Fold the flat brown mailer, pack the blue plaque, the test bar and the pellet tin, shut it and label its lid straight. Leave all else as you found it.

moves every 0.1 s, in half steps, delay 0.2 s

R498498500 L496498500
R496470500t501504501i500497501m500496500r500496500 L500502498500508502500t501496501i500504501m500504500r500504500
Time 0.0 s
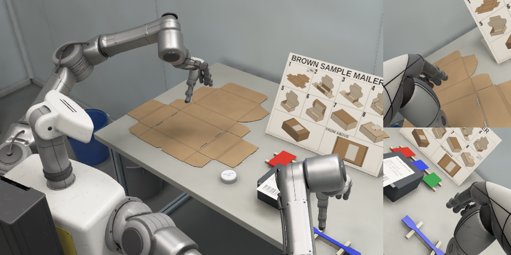C535 R568726473500600500551500586104t509490633i525612635m507613635r489613631e531717377 L489707596500600500449500414104t509510633i525388635m506387635r489387631e392671592

R494430500t501507501i500493501m500493500r500493500 L504508494500522506500t501493501i500507501m500507500r500507500
R479412487504498496500t501509500i500490500m500490500r500490500 L508512492500534508500t501491500i500509500m500510500r500510500
R452424467510496495500t502510500i500490499m500490500r500490500 L508514494498536508500t502490500i500509500m500510500r500510500
R429456450514494493500t502509500i500491499m500489500r500490500 L508514492498536508500t502490500i500510500m500511500r500510500
R413484439519492491500t501504500i500496500m500495500r500495500 L509512490498536508500t502490500i500510500m500511500r500510500
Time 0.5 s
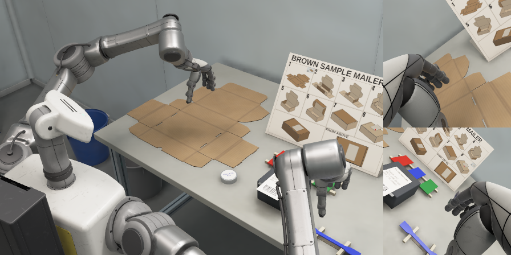C535 R564712470502600503550496586084t510501634i525601635m506602635r489602631e532715378 L491709595495600500433496426085t510499634i525399636m506398635r489398631e392674593

R423502448516494493500t501504500i500495500m500495500r500495500 L506510492500530506500t502490500i500510500m500511500r500511500
R446504465510496497500t501504500i500494500m500495500r500495500 L502508496500520504500t502490500i500509500m500510500r500511500
R463502478506496498500m500495500r500495500 L502506498500512502500t502490500i500510500m500505500r500506500
R471502482504496500500t501504500i500496500m500496500r500496500e466504466 L502504498498510500500t500497500i500504500m500505500r500505500
R475502483504496500500t500499500i500499500m500499500e430456424 L500502496498510502500t500498500i500504500m500504500r500504500
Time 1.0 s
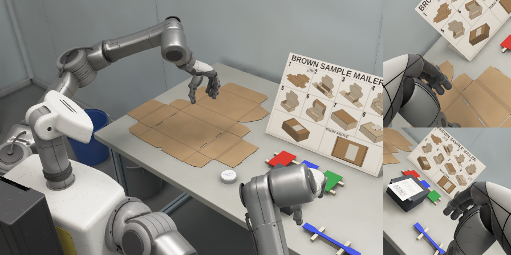C535 R548711460508598516545482587067t512508634i525591635m506592635r489592631e525732373 L493712593489599501418492443053t513483634i525415636m506414635r489414631e394678594

R481498487502498500500t500506500i500496500m500498500e432438426 L498502496500512502500t500499500i500503500m500501500
Rt500501500i500499500m500499500e464462462 L498502496500510502500t500491499i500507499m500502500
Rt500503500i500498500m500499500 L500502500500506500500t500498500i500500499
Ri500501500 Li500498500
hold
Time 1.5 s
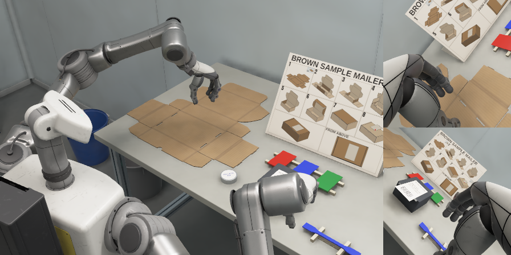C535 R545711458508598518544480588060t512512634i525588635m506590635r489590631e514724362 L493713593488599501414490450041t514478634i525422635m506418635r489418631e394679594

hold
Ri500501500
hold
R496498500e496494496 L496498498
R494496500e492488492
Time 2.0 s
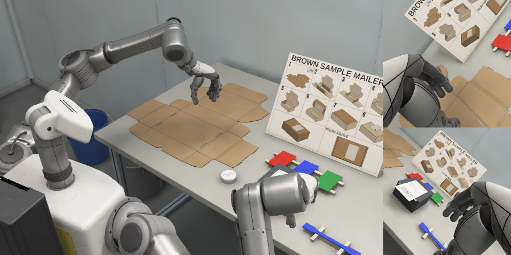C535 R545711458508598518544481588060t512513634i525589635m506589635r489590631e514724362 L493713593488599501413490451045t514479634i525418636m506419635r489418631e394679594

hold
hold
hold
L498496500
R498492498 L496492500
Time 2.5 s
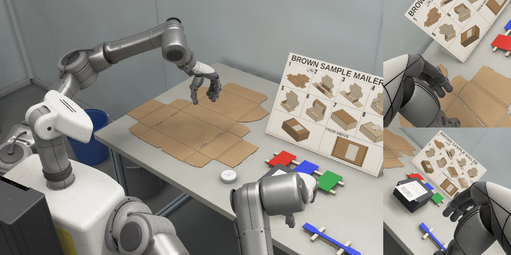C535 R545711458508598518544481588060t512513634i525589635m506589635r489590631e513722361 L493713593488599501413490451045t514479634i525418636m506419635r489418631e394679594

R498482498e500486500 L496484500e504488498
R496472500e500474500 L496474500e504476500
R496464500e498464500 L496462498e504464500
R496456498e500458500 L496456498e504458498
R498448498e504452502 L498448500e506454496
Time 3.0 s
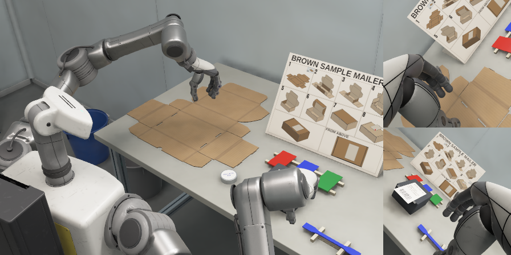C535 R545707458508598518544480588060t512513634i525589635m506589635r489590631e513719361 L493709593488599501413490451045t514479634i525418636m506419635r489418631e394676594

R498444500e506450502 L498446500e506454496
R498450500e504454502 L498450498e504456498
R496452500e502456500 L496452498e504456498
R496456500e500458500 L496456500e504458498
R496456498e500458500 L496456500e504458498
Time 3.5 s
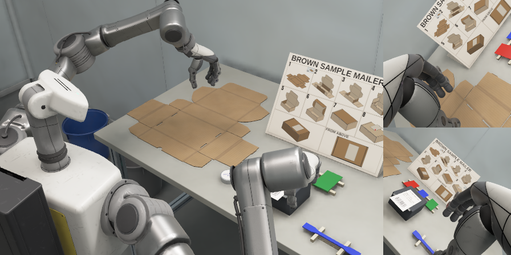C535 R545694458508598518544481588060t512513634i525589635m506589635r489590631e513708362 L493696593488599501413490451045t514479634i525418636m506419635r489418631e394665594

R498458498e500460500 L496458500e504460498
R498460500e500462500 L496462498e504464500
R496458500e500460500 L496460498e504462500
R496454500e500456500 L498454500e506458498
R496454498e500456500 L498454500e506458498
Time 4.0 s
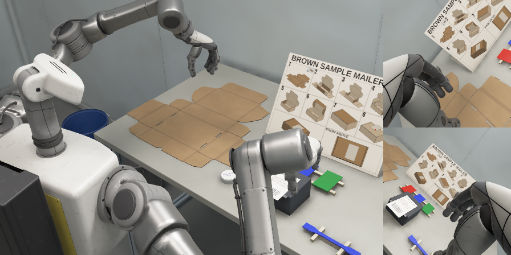C535 R545684458508598518544481588060t512513634i525589635m506589635r489590631e513697362 L493686593488599501413490451045t514479634i525418636m506419635r489418631e394654594

R498454500e500456500 L496454498e504458498
R498456500e500458500 L496456498e504458498
R496456500e502458500 L496454500e504458498
R496458498e500460500 L496458500e504460498
R496458500e500460500 L496460500e504462500
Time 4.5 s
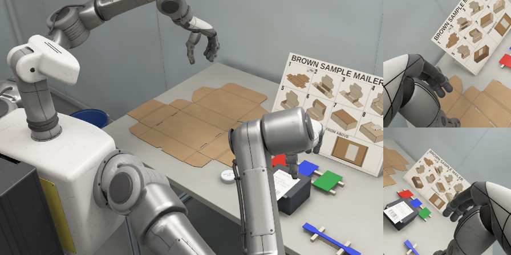C535 R545673458508598518544481588060t512513634i525589635m506589635r489590631e513686361 L493675593488599501414490451045t514479634i525418636m506419635r489418631e394643594

R496456500e500458500 L496458500e504460500
R496452500e500456500 L498454498e506456498
R496450498e502454500 L496450498e506454498
R498454498e500456500 L496454498e504456498
R498456500e500456500 L496456500e504458498
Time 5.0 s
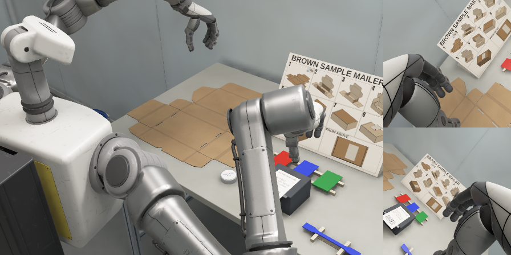C535 R545661458508598518544480588060t512513634i525589635m506589635r489590631e513675362 L493664593488599501413490451045t514479634i525418636m506419635r489418631e394632594

R496458500e500458500 L496458500e504460498
R496460500e500462500 L496460500500500500500e504462500
R496470498e494466498 L496470500e504466502
R496480498e496478498 L498480498
Re498492498
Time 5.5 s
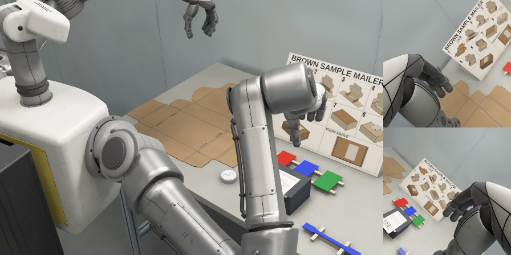C535 R545651458508598518544480588060t512513634i525589635m506589635r489590631e513664361 L493653593488599501414490451045t514479634i525418636m506419635r489418631e394621594

hold
hold
B500503499
L494496500 B502511496
B504522491
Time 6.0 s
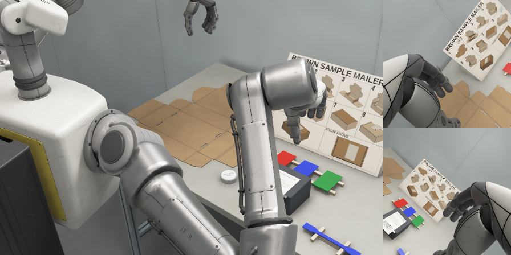C535 R545650458508598518544481588060t512513634i525589635m506589635r489590631e512661361 L493652593488599501413490451045t514479634i525418636m506419635r489418631e394618594

B506534485
B508545481
B510554478
B511561475
B512565473
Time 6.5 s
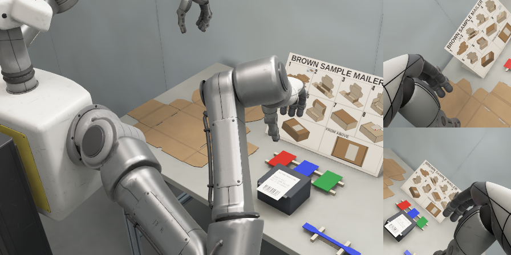C535 R532650462509598517548481586060t512513634i525589635m506589635r489590631e499661366 L487652599488599502411490455045t514479634i525418636m506419635r489418631e388618603

B513567472
B513567473
B512565474
B511559476
B510552478
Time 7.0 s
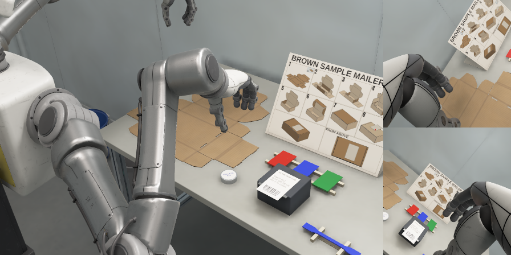C535 R507650472510598516556481581060t512513634i525589635m506589635r489590631e465661380 L475652613488599503407490464045t514479634i525418636m506419635r489418631e378618626

R500498496 B508543482
B505533486
B503520492
B502509497
hold
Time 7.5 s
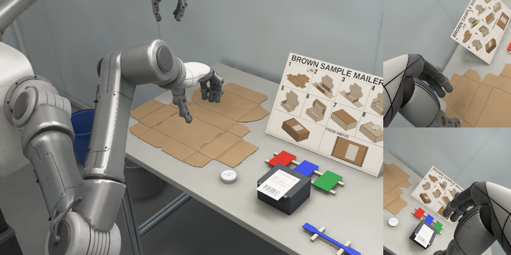C535 R490649482512598515561481577060t512513634i525589635m506589635r489590631e439661393 L467652624488599504405490470045t514479634i525418636m506419635r489418631e371618646

hold
hold
hold
hold
hold
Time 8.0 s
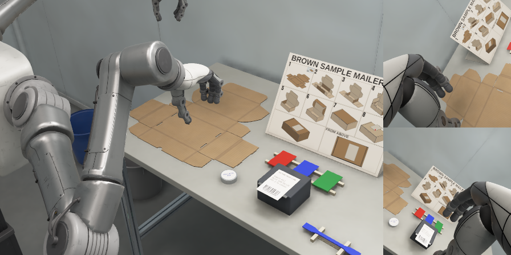C535 R491650481511598516561481576060t512513634i525589635m506589635r489590631e438661394 L468652624488599504405490470045t514479634i525418636m506419635r489418631e371618646

hold
hold
hold
Lt499504501i499495501m500506497r500502499
Lt498514502i497484502m499522484r499517492
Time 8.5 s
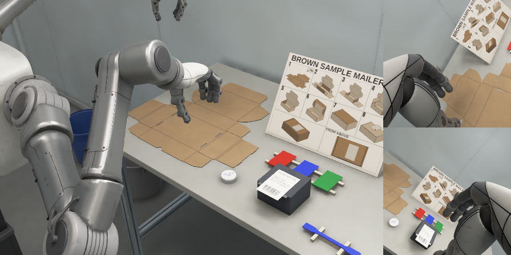C535 R490650481511598516561481577060t512513634i525589635m506589635r489590631e439661394 L468652624488599504405490470045t514479634i525418636m506419635r489418631e371618646

Lt496522501i495479501m499529467r499532474
Lt496523498i494481498m501525454r500533455
Lt498516497i495486497m501512468r503520456
L496498500m501501484r501505470
Lm500500493r500500487
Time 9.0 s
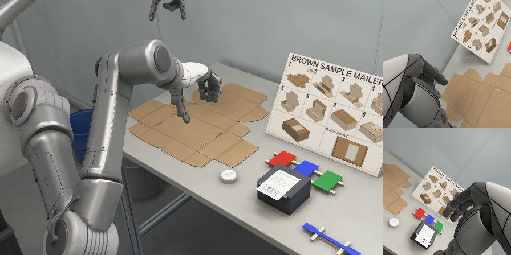C535 R490649482511598516561481577060t512513634i525589635m506589635r489590631e439661394 L468652624488599504405490470065t510505635i519394636m506452591r489455592e371618646

Lr500499495
hold
Rt499497500i499504501m500493498r500498500
Rt498490501i496512502m499476487r499482494
Rt497482500i494515500m499464467r499463476
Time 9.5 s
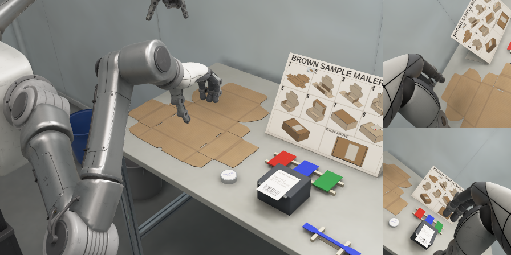C535 R490649481511598516561481576060t512513634i525589635m506589635r489590631e439661394 L468652624488599504405490470073t509510633i517388634m506453580r489456572e371618646

Rt497482499i493514499m500468455r500458451
Rt498488498i495511497m501484466r501475450
hold
Rm501499493r501501490
Ri500501500m500500495r501501497
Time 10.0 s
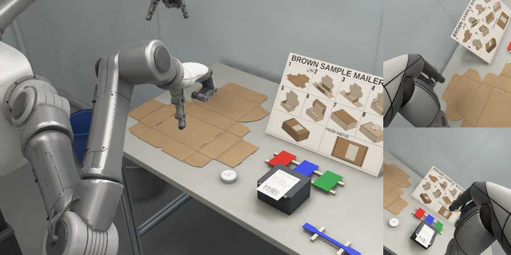C535 R490649481511598516561481576072t509490633i516611634m506547586r489543574e439661394 L468652624488599504405490470073t509510633i517388634m506453580r489456572e371618646

hold
hold
L498500496498500498500
L501502488490498495500
L505506474478494493500
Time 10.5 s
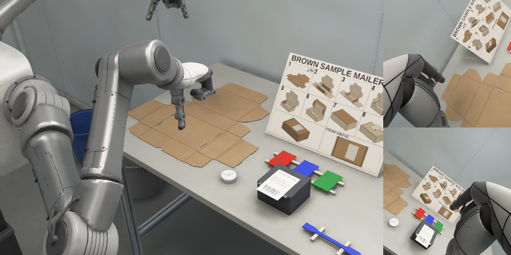C535 R490649481511598516561481576073t509490633i516612634m506547581r490544571e439661394 L468652624488599504405490470073t509510633i517388634m506453580r489456572e371618646

L512508461466490490500e504524504
L517508447455486488500e504532506
L522502435441482485500e499542510
L522492427425478484500e501558512
L524478427411472485500e497568514
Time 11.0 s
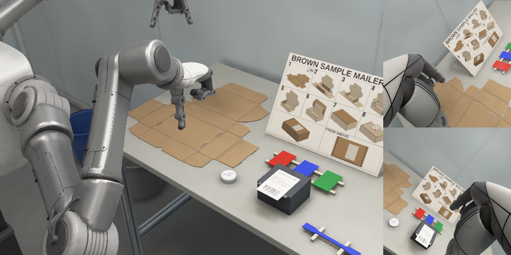C535 R490649481511598516561481577073t509490633i516612634m506547581r490544571e439661394 L472654613497597476407488465073t509510633i517388634m506453580r489456572e371623648

L526462433396466490500e493576514
L527444447382460496500e493584512
L528426471370456501500e491596510
L526410505355454508500e486604507
L524408545343454516500e482610503
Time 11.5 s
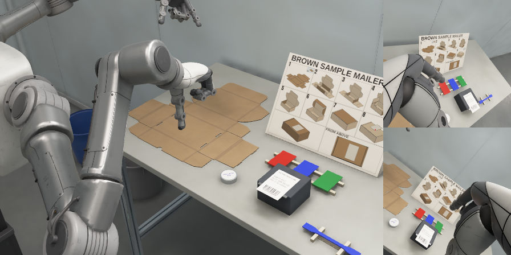C535 R490649481511598516561481576073t509490633i516612634m506547581r490544571e439661394 L480642594521545413417461460073t509510633i517388634m506453580r489456572e370639651

L520412581329458523500e478616497
L512432605316466528500e481620489
R496498500 L508464609312476532500e485622477
L506506604316486534500e488620467
L509550601322488536500
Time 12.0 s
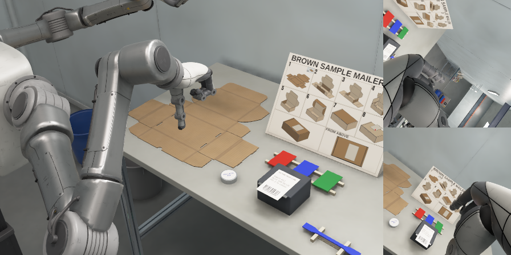C535 R490649482511598516561481577073t509490633i516612634m506547581r490544571e439661394 L488617615559428463439430537073t509510633i517388634m506453580r489456572e364670651

L512594605332484541500
L508628605342480541500
L501656596350476542500
L488676577355472544500
L473686551363470545500
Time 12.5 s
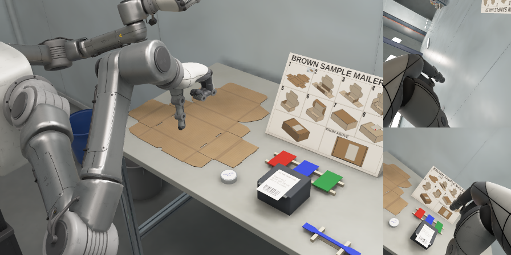C535 R490649481511598516561481576073t509490633i516612634m506547581r490544571e439661394 L492639643577468555442501582073t509510633i517388634m506453580r489456572e362689644

L458688528371466543500e492562458
L445680519382458542500e492552464
L433666524394450542500e494538472
L422648536406444539500e493530478
L413630547418436536500e493522482
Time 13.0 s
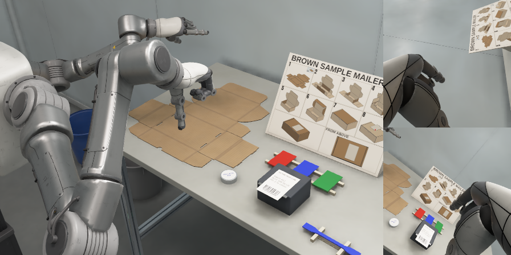C535 R490649481511598516561481577073t509490633i516612634m506547581r490544571e439661394 L481694655546572551412543520073t509510633i517388634m506453580r489456572e358707633

L407612549430432534500e495516486
L410594543442434531500e499512490
L414582535452438527500e498510492
L422566528461446526500e500506494
L435550519469454522500e502504494
